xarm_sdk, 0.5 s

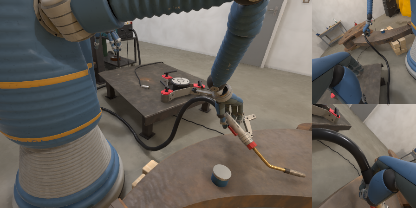R 610 -627 186, -2 -24 -97, 99 -13 1, 0, tips 28 67 196, 37 85 198, 8 84 197, -22 99 194. L 590 371 427, -1 0 -100, -29 96 0, 154, tips 26 17 196, 37 -167 198, 7 -168 200, -22 -169 194. Camera -245 -802 744, 68 53 -50, 63 -77 4
right.set_servo_cartesian([609.7, -627.4, 186.2, 179.4, 13.9, 82.6])
right.set_gripper_position(0)
right.move_thumb(28.5, 66.7, 195.8)
right.move_index(36.8, 84.9, 197.9)
right.move_middle(7.7, 84.0, 196.9)
right.move_ring(-21.6, 98.8, 194.0)
left.set_servo_cartesian([589.8, 371.2, 427.1, -179.9, -0.4, -163.2])
left.set_gripper_position(850)
left.move_thumb(26.5, 17.4, 196.4)
left.move_index(37.0, -167.1, 198.5)
left.move_middle(7.0, -167.7, 199.6)
left.move_ring(-22.0, -168.6, 193.7)

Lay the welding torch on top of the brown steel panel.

right.set_servo_cartesian([607.5, -662.2, 184.1, 180.0, 13.7, 82.2])
right.move_thumb(30.4, 92.7, 185.3)
right.move_index(35.7, 70.7, 192.1)
right.move_middle(7.8, 79.9, 194.6)
right.move_ring(-21.5, 93.7, 192.0)
left.set_servo_cartesian([589.7, 371.3, 427.1, -179.8, -0.4, -163.2])
left.move_thumb(26.4, 17.3, 196.4)
left.move_index(37.1, -167.0, 198.5)
left.move_middle(7.1, -167.6, 199.6)
left.move_ring(-22.1, -168.5, 193.7)
